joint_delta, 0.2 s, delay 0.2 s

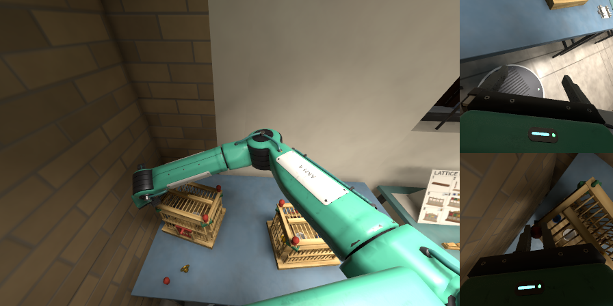R joints 85 -8 -104 83 -117 65 -112, 544 232 251, 35 22 -91, 54 -84 0, 21. L joints -45 31 -43 131 4 -36 3, 114 16 88, 30 -67 -69, -70 -64 32, 110. Torso joints 771. Base. Head -10 40. Camera 137 -13 812, 75 -13 -65, -17 -98 0

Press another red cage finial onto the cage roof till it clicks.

R501501501502501501500479 B500500500
